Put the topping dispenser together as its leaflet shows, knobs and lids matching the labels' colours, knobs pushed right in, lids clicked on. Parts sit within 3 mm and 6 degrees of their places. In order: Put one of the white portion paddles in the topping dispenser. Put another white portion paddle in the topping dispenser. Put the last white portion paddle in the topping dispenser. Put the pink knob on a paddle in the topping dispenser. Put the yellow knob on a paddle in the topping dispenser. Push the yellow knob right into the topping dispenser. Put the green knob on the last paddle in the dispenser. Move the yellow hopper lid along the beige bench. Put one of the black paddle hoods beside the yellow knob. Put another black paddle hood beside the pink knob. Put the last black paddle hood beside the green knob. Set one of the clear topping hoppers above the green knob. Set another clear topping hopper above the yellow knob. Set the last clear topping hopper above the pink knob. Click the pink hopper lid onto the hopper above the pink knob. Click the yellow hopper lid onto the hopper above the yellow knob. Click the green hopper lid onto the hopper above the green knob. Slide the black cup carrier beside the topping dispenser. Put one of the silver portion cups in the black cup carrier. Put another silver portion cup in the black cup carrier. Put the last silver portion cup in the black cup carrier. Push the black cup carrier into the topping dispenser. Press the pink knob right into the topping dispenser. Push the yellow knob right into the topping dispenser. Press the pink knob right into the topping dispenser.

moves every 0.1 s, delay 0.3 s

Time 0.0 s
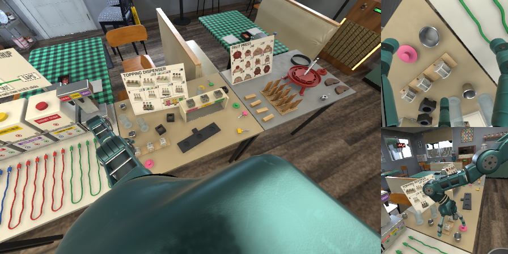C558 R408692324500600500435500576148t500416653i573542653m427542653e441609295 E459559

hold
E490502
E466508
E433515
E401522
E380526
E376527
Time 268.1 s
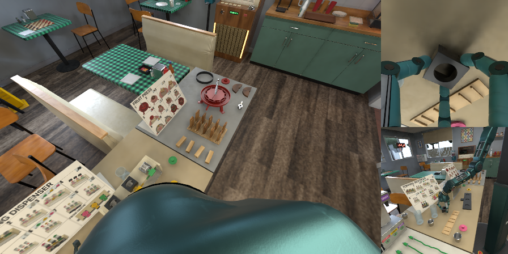C554 R387723218500600500597500474055t500468651i533519652m467519652e462640234 E475555

hold
R500496500m513493496
R500491500m513493496
R501482502m513493496
R503473505500502500500m513493496
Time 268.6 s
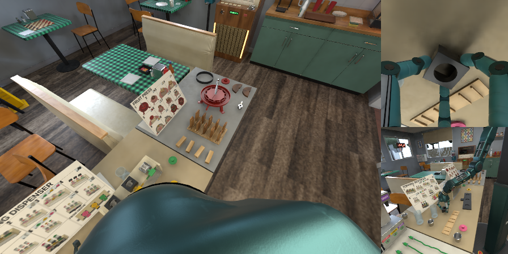C554 R387723218500600500597500474055t500468651i533519652m467519652e462640234 E475555

R505463511500505500500
R507457515500508499500
R507453520500511499500i487493496m513493496
R507452524500513499500i487493496m513493496
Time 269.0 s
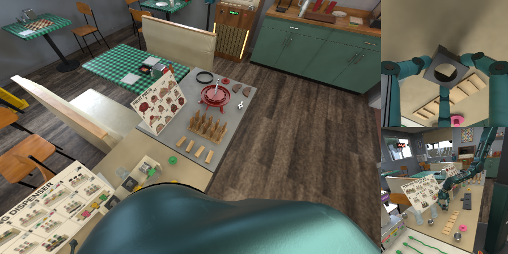C554 R388716219499600500596501473055t500468651i533519652m467519652e465642236 E475555

R508456526500514499500i487493496m513493496
R509461528500515499500i487493496m513493496
R511468532500515499500i487493496m513494496
R513474535501516499500i487493496m513494496
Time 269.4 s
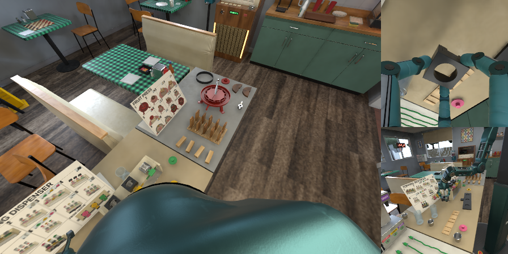C554 R391696227499600499591500459055t500468651i533519652m467519652e470644239 E475555

R516480538501517499500i487494496m513494496
R517485540501517500500i487494496m513494496
R516488540500517500500i486494496m513494496
R516489539500517499500i486494496m514494496
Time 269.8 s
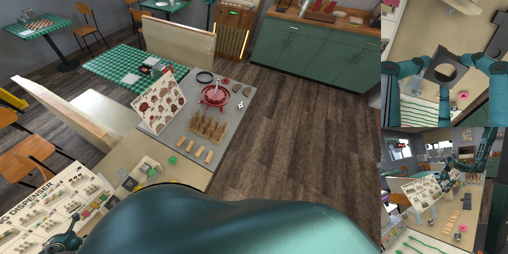C554 R396681242500600499578500437055t500468651i533519652m467519652e472645243 E475555

R516490538501517499500i486494496m514494496
R517492537501517499500i486494496m514494496
R518495535501516500500i486494496m514494496
R518498533501516500500i486494496m513494496
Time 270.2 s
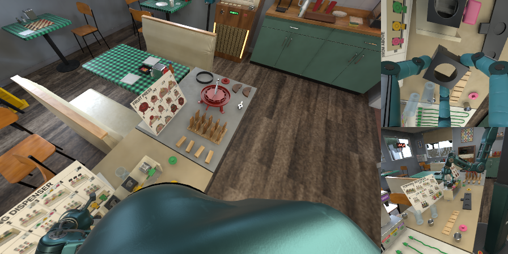C554 R402676257500600499562499422055t500468651i533519652m467519652e474645246 E475555

R518500532500517499500i486494496m513494496
R517501533500517499500i486494496m514494496
R516502534501517500500i486494496m514494496
R516502534501517500500i486494496m514494496
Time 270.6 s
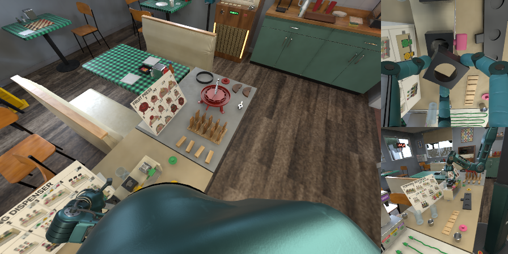C554 R410674273499600500541500409055t500468651i533519652m467519652e476645249 E475555

R518501533500516500500i486494496m514495496
R519500533500516499500i486494496m514495496
R518500532501517499500t500504499i486494497m514495497
R517500531501517500500i486495497m514495497
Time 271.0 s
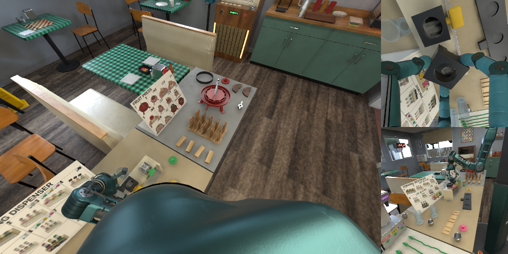C554 R417674287499600499516500401055t500468651i533519652m467519652e477646252 E475555

R517500528500516500500i486495497m514495497
R516501527500517500500i487495496m514495496
R517504527501517499500i487495497m513496497
R517506527500516499500t500503499i488496497m512496497
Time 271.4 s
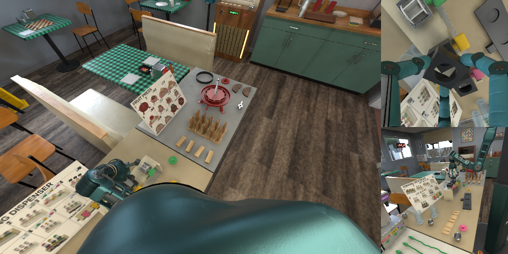C554 R425674301500600499492499400055t500468651i532519652m467519652e476645256 E475555

R515506524500515500500i488496497m512496497
R514507521500514500500i489496497m512496497
R511509516500512499500i488496497m512496497
R507510512501509500500i488496497m512496497
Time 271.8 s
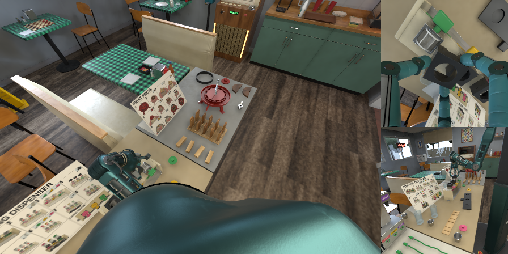C554 R432676313500600499467499406056t500467651i533519652m467519652e475644261 E475555

R504511508501505500500i487496497m513496497
R502510504500503500500i487496496m513496497
R501508501i487496496m513496497
R500507500i487496496m513496497
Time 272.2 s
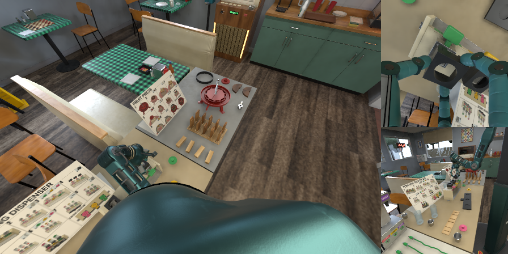C554 R437680320499600499450499413056t500467651i533519652m467519652e475643264 E475555

R500505500i487496497m513496497
R499503501t500504499i487496497m513496497
Ri486496496m514496496
Ri486495496m514496496
